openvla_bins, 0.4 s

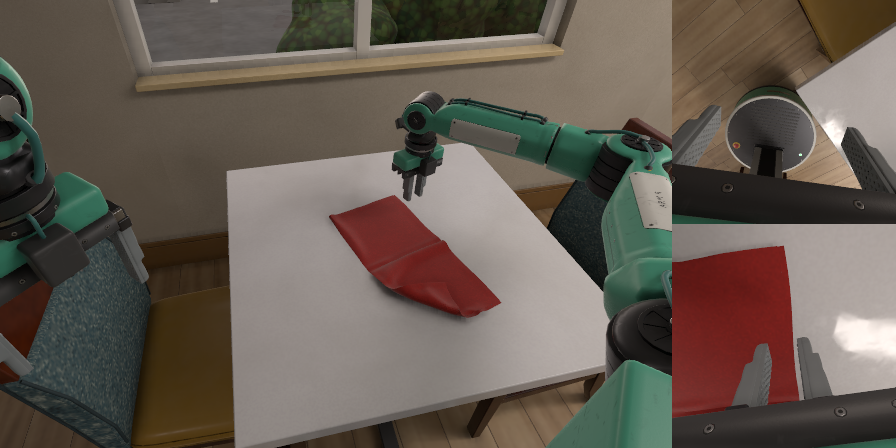R 186 -75 977, 1 75 66, 86 -35 38, 24. L -240 82 381, 0 74 67, 54 -56 63, 110. Camera 1428, 0 -74 -67

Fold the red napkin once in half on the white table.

127 123 135 129 136 136 57 128 128 128 128 128 128 255
